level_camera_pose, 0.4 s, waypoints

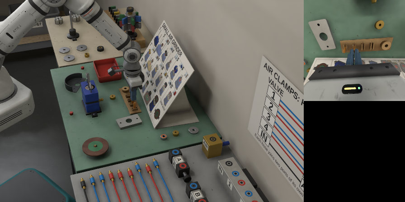R -72 1076 1400, 0 100 0, -34 0 94, 3. Base. Camera 1128, 0 62 79, 100 -1 0
R482769600500600500466500594003 B500500500

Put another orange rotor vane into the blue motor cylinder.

R481757600500600500471500596000
